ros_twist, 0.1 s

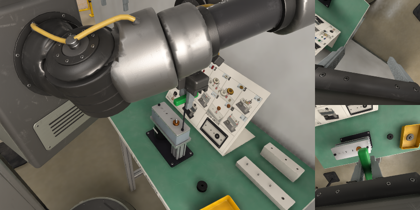R 361 -276 1114, 1 0 -100, -41 -91 0, 17. L 582 188 1257, 0 0 -100, 0 100 0, 110. Base. Camera -92 -473 1554, 61 41 -68, 55 -83 0

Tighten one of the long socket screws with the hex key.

right_twist: {linear: {x: 0.001, y: -0.001, z: 0.014}, angular: {x: 0.00, y: 0.00, z: 0.00}}
right_gripper: {position: 0.000}
left_twist: {linear: {x: 0.000, y: 0.000, z: 0.000}, angular: {x: 0.00, y: 0.00, z: 0.00}}
left_gripper: {position: 0.110}
cmd_vel: {linear: {x: 0.000, y: 0.000}, angular: {z: 0.00}}
